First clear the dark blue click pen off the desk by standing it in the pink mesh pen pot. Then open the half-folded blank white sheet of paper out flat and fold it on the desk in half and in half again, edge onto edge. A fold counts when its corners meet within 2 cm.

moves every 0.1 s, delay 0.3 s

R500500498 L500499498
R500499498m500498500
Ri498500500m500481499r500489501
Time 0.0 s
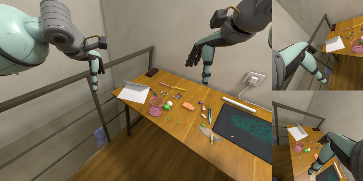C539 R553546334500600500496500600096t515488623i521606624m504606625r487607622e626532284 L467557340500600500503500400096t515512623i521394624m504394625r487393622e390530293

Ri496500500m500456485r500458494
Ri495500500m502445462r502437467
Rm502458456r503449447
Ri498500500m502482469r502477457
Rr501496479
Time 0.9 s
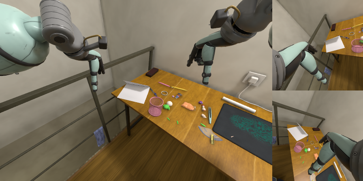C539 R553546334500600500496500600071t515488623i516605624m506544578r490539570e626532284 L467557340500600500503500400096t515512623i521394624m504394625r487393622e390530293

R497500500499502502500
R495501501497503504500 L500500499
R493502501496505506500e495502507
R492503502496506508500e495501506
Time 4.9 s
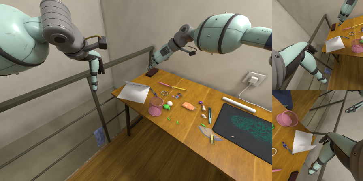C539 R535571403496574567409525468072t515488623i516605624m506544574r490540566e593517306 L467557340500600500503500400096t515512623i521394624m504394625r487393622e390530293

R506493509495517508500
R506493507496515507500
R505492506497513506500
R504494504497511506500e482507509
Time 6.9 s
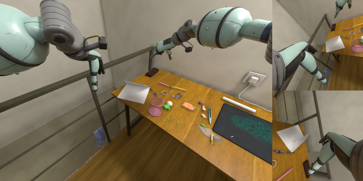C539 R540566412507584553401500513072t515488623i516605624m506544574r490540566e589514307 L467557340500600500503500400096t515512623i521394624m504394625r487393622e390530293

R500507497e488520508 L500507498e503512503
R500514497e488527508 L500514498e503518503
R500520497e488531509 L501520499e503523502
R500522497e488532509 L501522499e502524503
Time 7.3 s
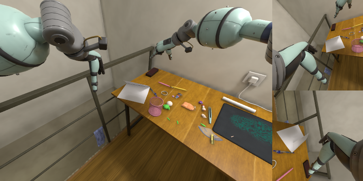C539 R540566412507584554401500513072t515488623i516605624m506544574r490540566e589514307 L467558340500600500503500400096t515512623i521394624m504394625r487393622e390530293

R500519497e488530508 L500519499e502522502
R500515497e488529508 L500515498e502520502
R500513497e487528508 L500513498e503519503
R500513497e488528508 L501514498e503519503
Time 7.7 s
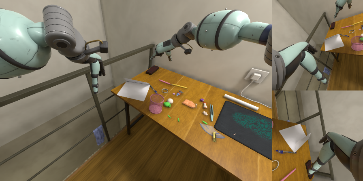C539 R540568412507584553401500513072t515488623i516605624m506544574r490540566e589515307 L467560340500600500503500400096t515512623i521394624m504394625r487393622e390531293

R500514497e488527508 L501514499e503520502
R501516497e488528508 L500516499e502520502
R500514497e488528507 L500515498e502520502
R500515497e488529508 L500516498e502520502
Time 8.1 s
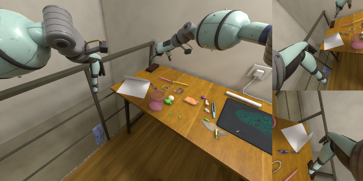C539 R540568413507584553401500513072t515488623i516605624m506544574r490540566e589515308 L467559340500600500503500400096t515512623i521394624m504394625r487393622e390531293

R500514497e488528508 L501514498e503520503
R500516497e488528508 L500515499e503520503
R500515497e488528507 L500515499e503520502
R500517497e488530507 L500517499e502521502
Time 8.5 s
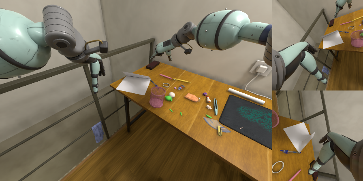C539 R540568413507584554401500513072t515488623i516605624m506544574r490540566e589515308 L467559340500600500503500400096t515512623i521394624m504394625r487393622e390531293

R500517497e488531508 L500518498e503523502
R500518497e489532508 L501518498e503523503
R500518497e489531508 L501518498e502523503
R500517497e489530508 L500518499e502522502
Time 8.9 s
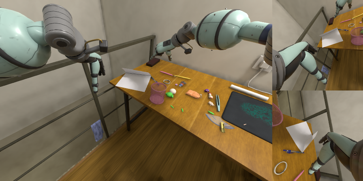C539 R540568413507584553401500513072t515488623i516605624m506544574r490540566e588515308 L467559341500600500503500400096t515512623i521394624m504394625r487393622e390531293

R500517497e489530507 L500518499e502522502
R500516498e488530507 L500516499e503522502
R500512498e488528507 L501511498e503520503
R500505497e488521507 L501505498e503513502
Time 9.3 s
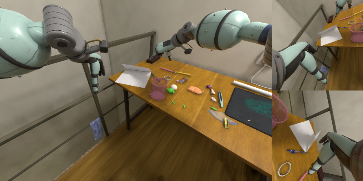C539 R540568413507584553401500513072t515488623i516605624m506544574r490540566e588515308 L467559341500600500503500400096t515512623i521394624m504394625r487393622e390531293

R500500497e488515507 L500501498
hold
hold
hold
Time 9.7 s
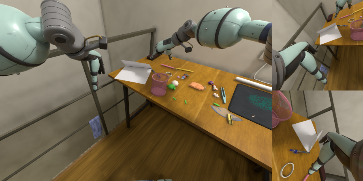C539 R540565413507584553401500513072t515488623i516605624m506544574r490540566e588514308 L467557341500600500503500400096t515512623i521394624m504394625r487393622e390530293

Rt500501500 L502502505500503501500t500499500i500501500m500501500r500501500
Rt500504501i500496501 L504504512501506501500t500496501i500504501m500504500r500504500
Rt500507501i500493501 L506508522501511502500t500493501i500507501m500508500r500508500
Rt500509501i500491501 L507511530501515503500t500492501i500509501m500510500r500510500
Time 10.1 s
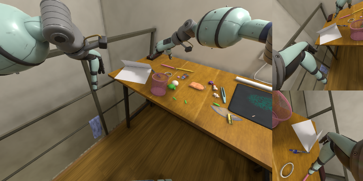C539 R540566413507584553401500513071t515488623i516605624m506544574r490540566e588514308 L467557341499600500501500400096t515512623i521395624m504394625r487393622e391530293

Rt500510501i500490501 L508513536502517503500t500493500i500506500m500511500r500510500
Rt500509499i500490497 L509513538502518503500t500495500i500504500m500505500r500505500
Rt500510494i500489492 L510514537502518504500t500495500i500504500m500504500r500504500
Rt500511487i500490487 L510513538502519504500i500502500m500501500e519510514
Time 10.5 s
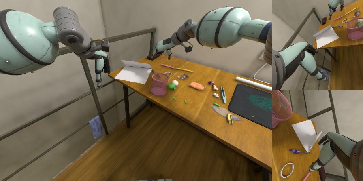C539 R540566413507584553401500513056t515498624i516595625m506544574r490540566e588514308 L470561354496600502482501402083t515503624i521405626m504405625r488404622e393534296

Rt500511484i500491485 L510513538502519503500t500490501i500505501m500504500r500502500e519509513
Rt501509487i501491490 L509513538502519503500t500498500i500502500m500501500
Rt501509493i501491495 L509514537503518503500t500495500i500502500m500501500
Rt501509497i501490499 L509513537503518503500t500503499i500500499
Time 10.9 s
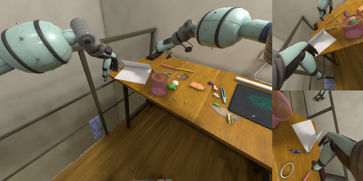C539 R540566413507584554401500513034t516512613i516580612m506544574r490540566e588514308 L474567370491599506456501410074t515497625i521408626m504409625r488408622e399537300

Rt500505500i500495500 L509513537502518503500
Rt500502500i500496500 L510513536502518503500i500499500
L512514533502515503500t500501500
Rt500501500 L513515528502510502500
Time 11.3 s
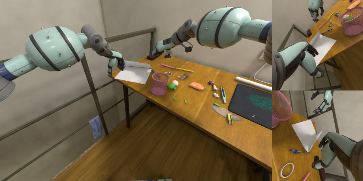C539 R540566413507584554401500513019t517522606i517569608m506544574r490540566e588514308 L478573386489599511435501424071t515496624i521410625m504410625r488408622e409540306

Rt500504500 L515516522501505501500
Rt500501499i500498499r500500499 L515517518
Rt500501500i500499500 L515517516
L514516514501500500500
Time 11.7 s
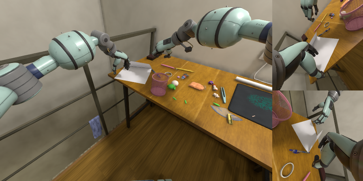C539 R540566413507584553401500513017t517524606i517568608m506544574r490540566e588514308 L483579399488598514424499436073t515497624i521409626m504410625r488408622e423543311

Rt500503499i500497499m500500499r500500499 L511515510
Rt501501500i500501500m501500500r500500501 L506514505
Ri500501500m500500501r500500501 L503511501
Rm500500501 L501507499
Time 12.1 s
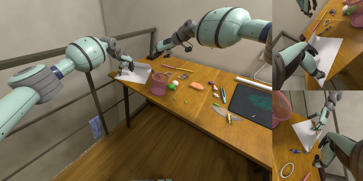C539 R540566413507584553401500513014t517526606i517567607m506544574r490540565e588514308 L489586407488598514423499436073t515497624i521409626m504410625r488408622e435545313

hold
hold
hold
L499498496
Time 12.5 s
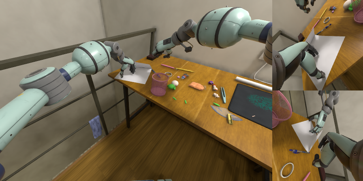C539 R540566413507584553401500513014t518526606i517567607m506543574r490540566e588514308 L490590408488598514423500436073t515497624i521409626m504410625r488408622e439547313

hold
L500499496
L500500496
L500502495
L499503495
L499504496
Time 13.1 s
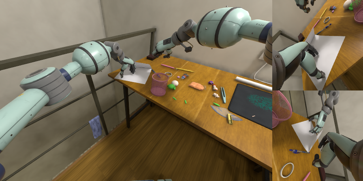C539 R540566413507584553401500513014t518526606i517567607m506543574r490540566e588514308 L490590408488598514423500436073t515497624i521409626m504410625r488408622e439547313

L499504496
L500504495
L499505495
L499499496500500500500
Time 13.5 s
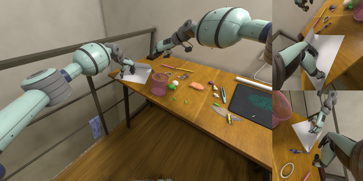C539 R540566413507584553401500513014t518526606i517567607m506543574r490540566e588514308 L490592408488598514423500436072t515497624i521409626m504410625r488408622e439548313

Li501500500
hold
hold
hold
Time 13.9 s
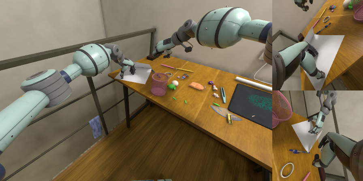C539 R540566413507584553401500513014t518526606i517567607m506543574r490540566e588514308 L490592409489598515423501436072t515497624i521409625m504410625r488408622e438548313

L500499495
hold
R500499497
L499500495
L499502495
L499503496
L500503496500499500500
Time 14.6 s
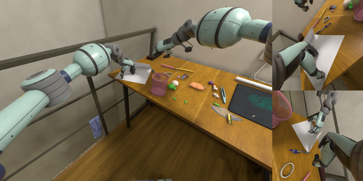C539 R540566413507584553401500513014t518526606i517567607m506543574r490540566e588514308 L490592408488598515423500436073t515497624i521409625m504410625r488408622e438548313

L500504495500497500500
L499504494499495500500
R500500498 L499503494499492499500i501500500
R500503499 L500503494498490499500
